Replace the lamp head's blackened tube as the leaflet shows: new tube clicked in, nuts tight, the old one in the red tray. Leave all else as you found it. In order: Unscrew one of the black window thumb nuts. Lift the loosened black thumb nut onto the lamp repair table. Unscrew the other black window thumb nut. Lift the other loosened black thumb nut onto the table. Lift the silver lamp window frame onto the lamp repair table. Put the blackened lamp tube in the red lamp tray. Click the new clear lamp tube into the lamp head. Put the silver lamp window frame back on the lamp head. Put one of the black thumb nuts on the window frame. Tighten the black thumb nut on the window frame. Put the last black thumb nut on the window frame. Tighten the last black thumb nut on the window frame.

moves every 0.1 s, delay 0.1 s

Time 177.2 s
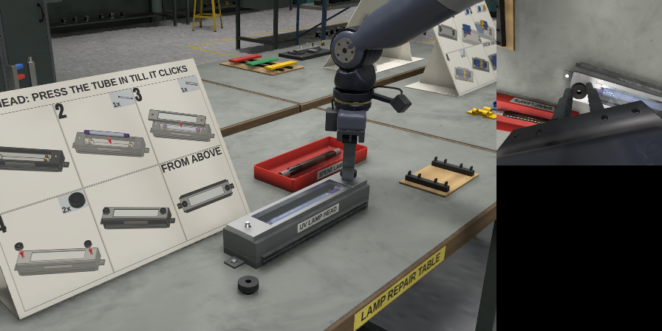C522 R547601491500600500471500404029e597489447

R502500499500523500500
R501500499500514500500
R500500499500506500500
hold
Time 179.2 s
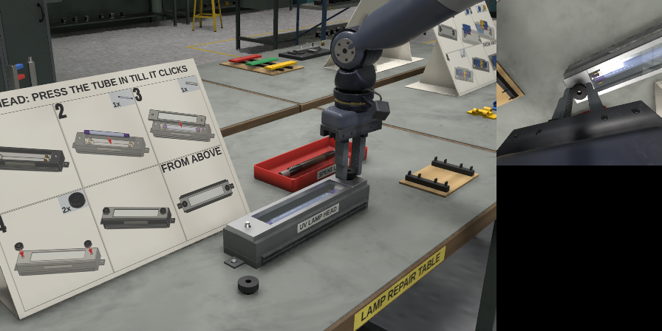C522 R548601491500600500420500440028e597489447

hold
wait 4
R500499499500501500516
hold
hold
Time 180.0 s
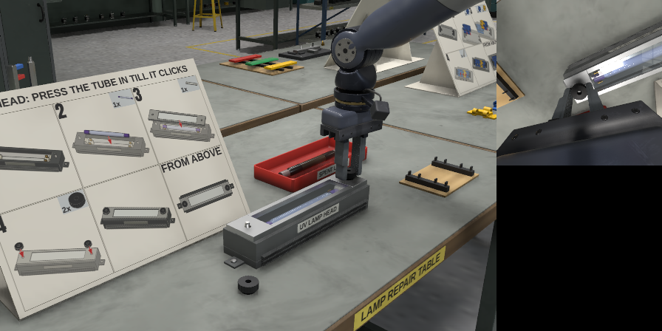C522 R548601491500600500419500441034e597489447

hold
hold
hold
R501493500500493500500
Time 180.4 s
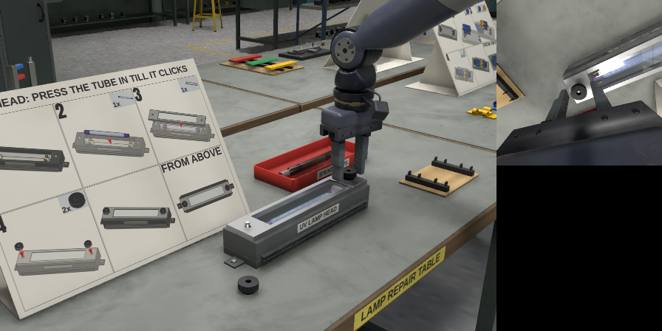C522 R548601491500600500419500441044e597489447

R501485500500485500500
R500479498500481500500
R497478494500481500500
R490484485500481500500
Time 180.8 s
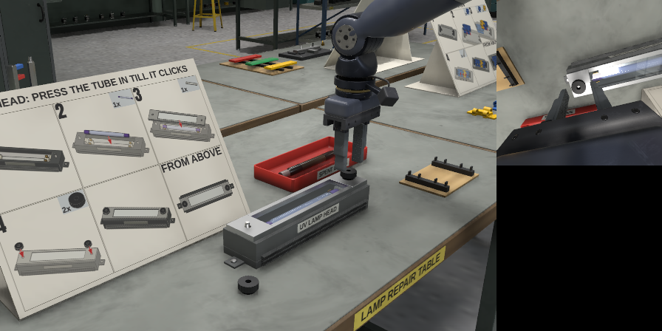C522 R547593490500600500436500423044e600487444

R485491477500481500500
R483497473500482500500
R483499471500482500500
R482500471499481500500
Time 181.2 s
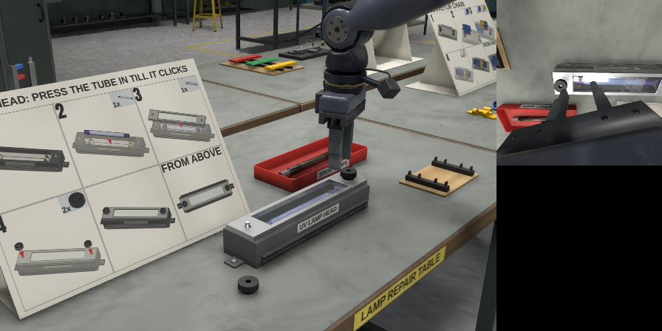C522 R540591479500600501460501408044e598486439

R482500471499481500500
R482501471500482500500
R482500472500482500500
R482500472500481500500
